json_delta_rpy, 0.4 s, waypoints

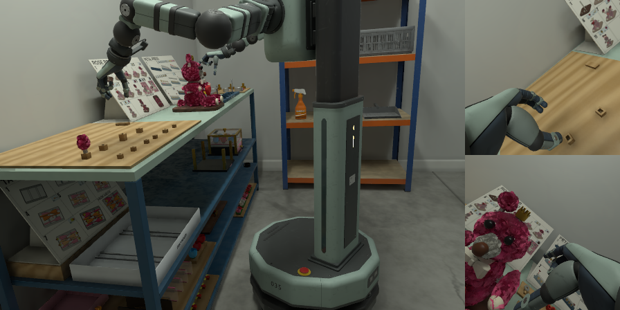R 647 -92 963, 28 41 -87, 78 43 46, 60, tips 12 -10 103, 13 89 104, 6 36 62, -8 34 55. L 328 586 932, 11 -22 -97, -87 -50 2, 46, tips 12 -10 104, 20 -69 105, 5 -69 105, -8 -34 55. Base. Camera -654 1120 1026, 66 -69 -28, -73 -68 -7

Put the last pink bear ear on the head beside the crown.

{"right": {"position": {"x": 0.1, "y": 0.0, "z": -0.1}, "thumb": {"thumb_x": 0.0, "thumb_y": -0.2, "thumb_z": 0.2}, "index": {"index_x": 0.1, "index_y": 0.1, "index_z": 0.1}, "middle": {"middle_x": 0.0, "middle_y": -0.1, "middle_z": 0.0}, "ring": {"ring_x": 0.0, "ring_y": 0.1, "ring_z": -0.6}}, "left": {"position": {"x": -75.3, "y": 134.2, "z": -30.1}, "rotation": {"roll": 0.8, "pitch": -0.3, "yaw": 1.2}, "thumb": {"thumb_x": 0.1, "thumb_y": -0.1, "thumb_z": 0.0}, "index": {"index_x": 0.0, "index_y": -0.1, "index_z": 0.0}, "middle": {"middle_x": -0.1, "middle_y": -0.9, "middle_z": -0.1}, "ring": {"ring_x": 0.0, "ring_y": 0.3, "ring_z": -0.6}}}
